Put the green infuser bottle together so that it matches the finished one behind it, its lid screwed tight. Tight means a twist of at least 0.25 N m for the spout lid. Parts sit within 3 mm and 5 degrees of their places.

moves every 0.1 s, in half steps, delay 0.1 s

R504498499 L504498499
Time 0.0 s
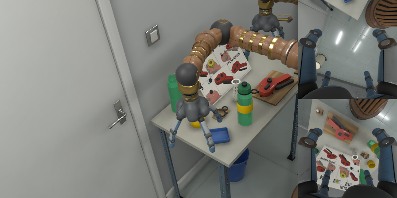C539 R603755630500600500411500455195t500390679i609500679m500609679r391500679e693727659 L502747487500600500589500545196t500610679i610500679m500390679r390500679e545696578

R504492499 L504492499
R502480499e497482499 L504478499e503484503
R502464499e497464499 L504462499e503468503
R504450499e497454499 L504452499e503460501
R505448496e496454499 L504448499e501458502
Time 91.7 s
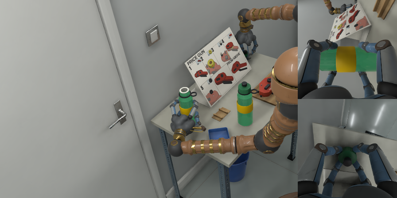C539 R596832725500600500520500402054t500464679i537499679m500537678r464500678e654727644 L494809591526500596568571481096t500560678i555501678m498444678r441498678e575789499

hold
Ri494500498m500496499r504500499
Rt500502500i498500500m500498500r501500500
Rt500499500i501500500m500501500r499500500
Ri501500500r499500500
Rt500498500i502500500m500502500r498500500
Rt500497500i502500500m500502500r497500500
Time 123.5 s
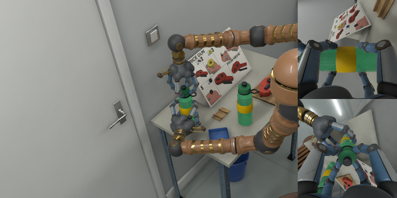C539 R494778590500600500541501591052t500464679i536500678m500536678r465500678e592732615 L493809591526500596568571481096t500560678i555501678m498444678r440498678e575789499

hold
Rt500512495i484500493m501484494r516498494
Rt500504498i494500498m500494498r505499498
R502500499500500500500t500499500i501500500m500501500r499500500
Rt500499500i501500500m500501500r499500500
Rt500498500i502500500m500502500r499500500
Rt500498500i502500500m500502500r498500500
Rt500494500i506500500m500506500r494500500
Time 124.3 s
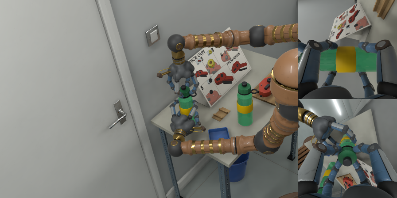C539 R493778590500600500541500591057t500462679i539500678m499538679r462500679e592731614 L493809591526500596568571481096t500560678i555501678m498444678r440498678e575789499

Rt500494500i506500500m501507500r493500500
Ri504500500m501505500r495500500
hold
R504496499500496500500e497490503
R501496497500476500500i501500500e499468515
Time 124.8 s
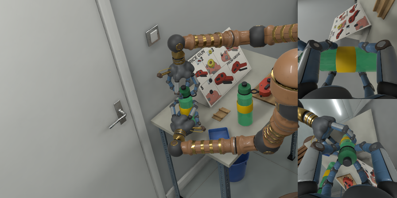C539 R493778590500600500541501591069t500455679i544500678m500544679r456500679e592732615 L493809591526500596568571481096t500560678i555501678m498444678r441498678e575789499

R501498497500454500500e499454522
R502498499500430500500e500428532
R503498501500412500500e499414534
R503496501498408501500e498438520
R502496499498408501500
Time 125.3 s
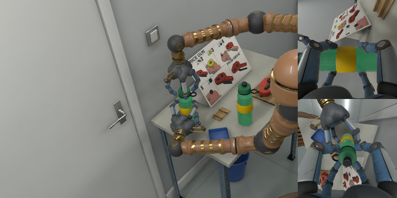C539 R493778590500600501482499598070t500455679i545500679m500545679r456500679e592716622 L493809591526500596568571481096t500560678i555501678m498444678r441498678e575790499

R502496499498408501500e496484501
R503500497499408498500
R501498497500408500500e493486498
R499496498498408501500
R501498502500408500500e496488499
